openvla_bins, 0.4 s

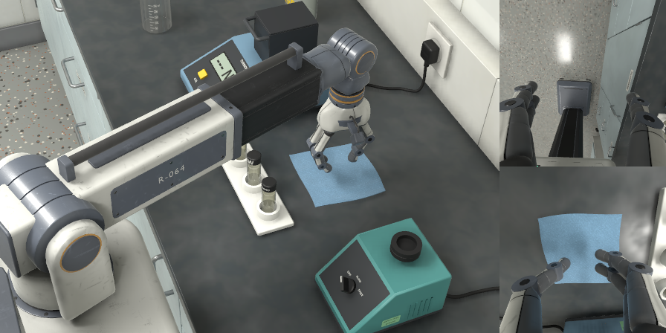R 165 -15 1535, 0 69 72, -96 21 -20, 36, tips 0 -27 146, 12 26 146, -12 26 146. L -533 -246 1453, -1 70 72, 93 -26 26, 126, tips 0 75 145, 12 -74 147, -12 -74 147. Camera 1134, 1 -70 -72

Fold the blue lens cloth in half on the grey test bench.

128 135 135 128 128 128 73 128 128 128 128 128 128 128 128 128 128 128 128 128 128 128 255 128 128 128 128 128 128 128 128 128
